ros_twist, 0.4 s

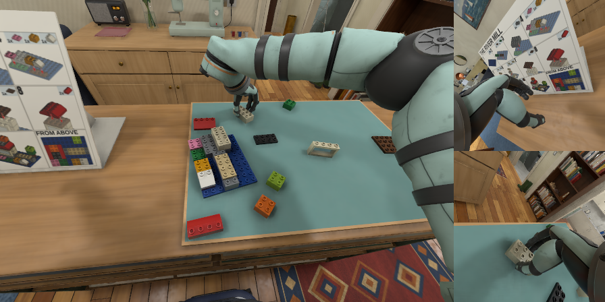R 665 -140 28, 0 0 -100, 49 -87 0, 28, tips 13 18 105, 17 59 106, 3 59 106. L 437 321 151, 0 0 -100, -77 -64 0, 44, tips 12 -11 104, 18 -67 105, 3 -67 105. Base. Head -9 32. Camera 251 -12 345, 63 -13 -77, -14 -99 5

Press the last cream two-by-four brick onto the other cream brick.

right_twist: {linear: {x: -0.004, y: 0.000, z: 0.043}, angular: {x: 0.00, y: 0.00, z: 0.00}}
right_gripper: {position: 0.012}
right_thumb: {thumb_x: 0.002, thumb_y: 0.020, thumb_z: -0.007}
right_index: {index_x: 0.000, index_y: -0.012, index_z: -0.003}
right_middle: {middle_x: -0.001, middle_y: -0.010, middle_z: -0.003}
left_twist: {linear: {x: 0.000, y: 0.000, z: 0.000}, angular: {x: 0.00, y: 0.00, z: 0.00}}
left_gripper: {position: 0.044}
left_thumb: {thumb_x: 0.000, thumb_y: 0.000, thumb_z: 0.000}
left_index: {index_x: 0.000, index_y: 0.000, index_z: 0.000}
left_middle: {middle_x: 0.000, middle_y: 0.000, middle_z: 0.000}
cmd_vel: {linear: {x: 0.000, y: 0.000}, angular: {z: 0.000}}
head: {pan: 0.00, tilt: 0.00}
